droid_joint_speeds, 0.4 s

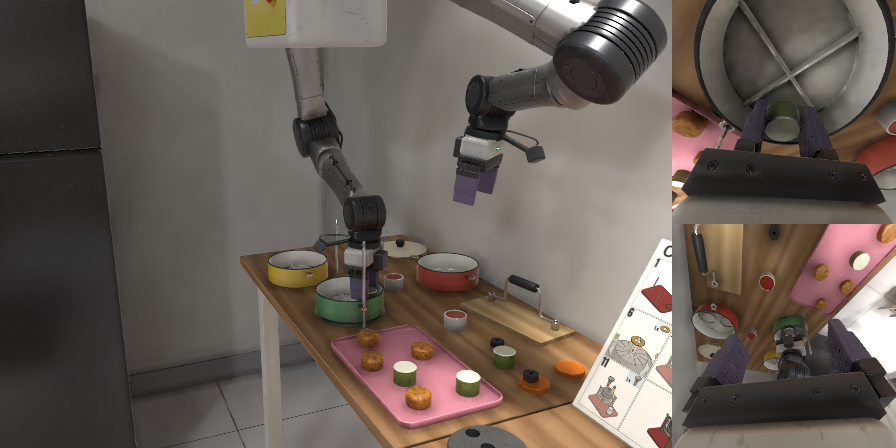R joints 43 58 -92 136 48 -75 -45, 240 -203 305, -9 11 -99, -80 -60 0, 94. L joints 13 14 -96 88 11 -72 43, 110 -4 56, 0 0 -100, 76 65 0, 39. Torso joints 622. Base. Camera -415 -1140 562, 36 89 -27, 93 -38 -1

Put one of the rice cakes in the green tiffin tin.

[0.00, 0.00, 0.00, 0.00, 0.00, 0.00, 0.00, 0.00, -0.02, -0.03, 0.00, -0.15, -0.01, 0.11, -0.02, 0.62, 0.000, 0.000, 0.000, 0.000]
